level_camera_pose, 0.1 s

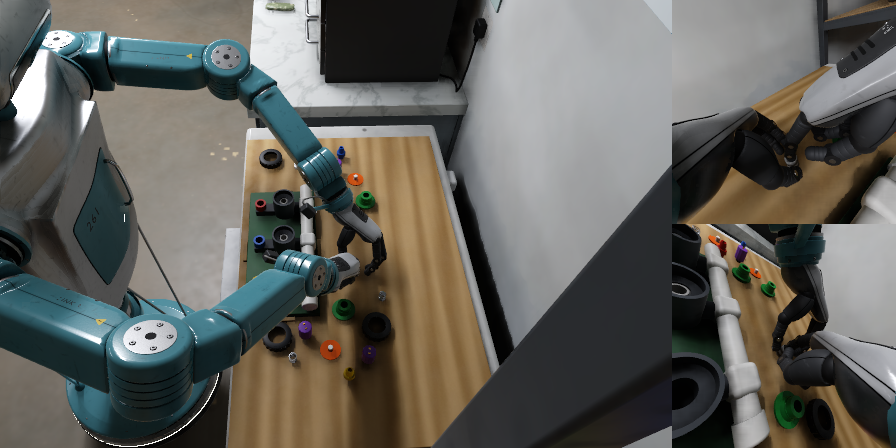R 34 863 480, 0 100 0, 74 0 67, 0, tips 32 78 94, 28 109 121, 5 40 64. L 75 864 535, -9 91 -41, -98 0 20, 31, tips 15 -24 124, 21 -70 125, 4 -70 125. Base. Camera 900, 3 80 60, 100 -3 0
R508716370500600500574500567000t500500500i500500500m500500500 L519716384491591459402500520031t500500500i500500500m500500500 B500500500

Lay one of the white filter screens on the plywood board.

R509716370500600500574500567000i500501500 L519716384492591458402500519031
